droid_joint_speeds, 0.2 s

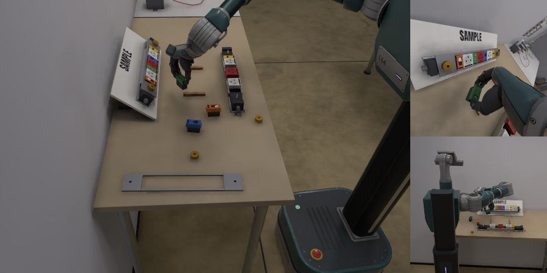R joints 92 46 -110 91 -124 85 -66, 605 -289 98, 0 0 -100, 46 -89 0, 39, tips 15 21 124, 24 74 125, 6 75 125, -10 41 57, -22 41 52. Torso joints 641. Base. Camera 670 647 744, -11 -70 -70, -99 14 2

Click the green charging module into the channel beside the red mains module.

[-0.06, -0.04, 0.13, -0.03, 0.39, 0.78, 1.02, 0.75, -0.001, -0.005, 0.000, 0.000, 0.000, 0.000, 0.000, 0.000, 0.000, 0.000, 0.000, 0.000, -0.001, 0.001, -0.005, 0.000, 0.000, 0.000, 0.00]
